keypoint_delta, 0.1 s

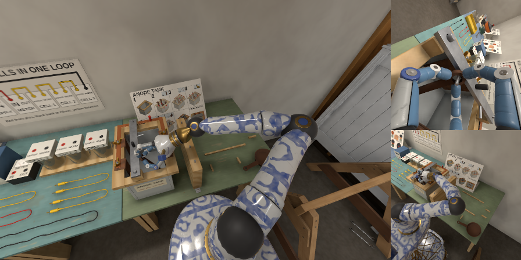R -212 537 334, -86 45 -25, -47 -48 74, 22, tips 0 -17 131, 18 11 132, -17 10 132. Base. Camera 775, 0 74 67, 100 0 0

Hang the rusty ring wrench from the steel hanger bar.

R500502501493494510507508488t500501499i497498500m504498499 B500500500
